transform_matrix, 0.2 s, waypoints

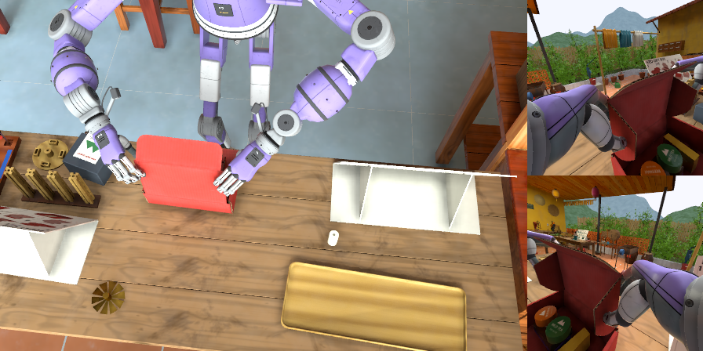R 562 -137 961, 8 56 -83, 91 29 28, 43, tips 15 18 125, 21 76 125, 4 76 125, -13 77 121. L 562 91 963, 8 -56 -83, -91 29 -29, 43, tips 15 -18 125, 21 -76 125, 4 -76 125, -13 -77 122. Base. Camera 1186 304 2142, -48 -8 -88, -14 99 -2
right matrix: -0.402 0.913 0.077 0.562 0.776 0.295 0.558 -0.137 0.486 0.283 -0.827 0.961; gripper: 0.043; thumb: 0.015 0.018 0.125; index: 0.021 0.076 0.125; middle: 0.004 0.076 0.125; ring: -0.013 0.077 0.121
left matrix: -0.402 -0.912 0.082 0.562 -0.777 0.292 -0.557 0.091 0.484 -0.288 -0.826 0.963; gripper: 0.043; thumb: 0.015 -0.018 0.125; index: 0.021 -0.076 0.125; middle: 0.004 -0.076 0.125; ring: -0.013 -0.077 0.122
base: 0.000 0.000 0.000

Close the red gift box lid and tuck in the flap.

right matrix: -0.469 0.871 0.146 0.540 0.800 0.349 0.487 -0.133 0.373 0.345 -0.861 0.950; thumb: 0.017 0.018 0.125; ring: -0.013 0.076 0.121
left matrix: -0.476 -0.867 0.147 0.540 -0.798 0.355 -0.487 0.088 0.370 -0.349 -0.861 0.952; thumb: 0.016 -0.018 0.125; index: 0.021 -0.075 0.125
